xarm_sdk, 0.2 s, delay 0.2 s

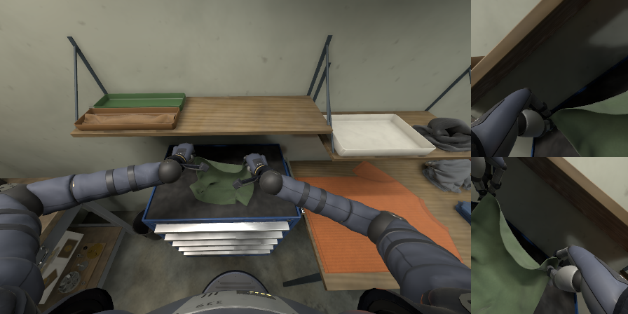R 547 -58 1092, 35 8 -93, 91 20 36, 0, tips 19 64 116, 24 73 126, 4 43 123, -13 47 121, -28 49 109. L 583 189 1120, 39 1 -92, -92 -1 -39, 0, tips 12 -43 125, 20 -50 126, 5 -52 126, -13 -47 122, -27 -49 109. Base. Head 0 49. Camera 128 0 1645, 66 0 -75, 0 -100 0
right.set_servo_cartesian([547.1, -57.9, 1092.1, 158.7, -0.4, 102.4])
right.set_gripper_position(0)
right.move_thumb(19.0, 63.9, 115.8)
right.move_index(23.5, 72.7, 125.8)
right.move_middle(4.3, 43.2, 122.6)
right.move_ring(-13.0, 46.5, 121.4)
right.move_little(-27.8, 48.8, 109.0)
left.set_servo_cartesian([583.3, 188.5, 1119.5, -157.0, 0.0, -89.3])
left.set_gripper_position(0)
left.move_thumb(11.5, -42.9, 124.6)
left.move_index(19.9, -50.4, 125.6)
left.move_middle(4.5, -52.4, 126.3)
left.move_ring(-12.5, -46.8, 121.6)
left.move_little(-27.1, -48.8, 109.1)
base.move(0.0, 0.0, 0.0)
head.move(0.1, 48.6)

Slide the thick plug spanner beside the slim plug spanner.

right.set_servo_cartesian([580.9, -57.7, 1065.7, 159.3, -0.3, 101.8])
right.move_thumb(17.6, 66.8, 113.3)
right.move_index(22.6, 63.2, 123.9)
right.move_middle(4.8, 42.6, 121.5)
right.move_little(-28.0, 49.1, 108.8)
left.set_servo_cartesian([622.6, 188.9, 1085.4, -158.1, 0.1, -89.4])
left.move_thumb(18.0, -68.0, 113.7)
left.move_index(19.4, -35.2, 119.2)
left.move_middle(4.2, -44.4, 122.7)
left.move_little(-27.0, -48.8, 109.1)
